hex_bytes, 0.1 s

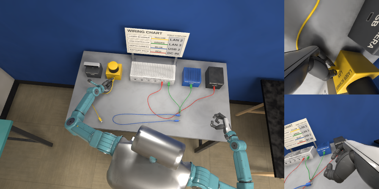R 451 1252 372, -74 50 44, 49 -4 87, 8, tips 18 30 106, 18 64 108, 7 43 74. L -221 1394 731, 60 4 80, -5 -99 9, 0, tips 12 -36 123, 16 -57 126, 7 -45 63. Base. Camera 1434, 1 92 40, 100 -1 0

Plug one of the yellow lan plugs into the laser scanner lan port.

800800800800800800E8F8008008008008008008008008007F67FE7EB8248147E4FFF800800800800800800800800800800800800
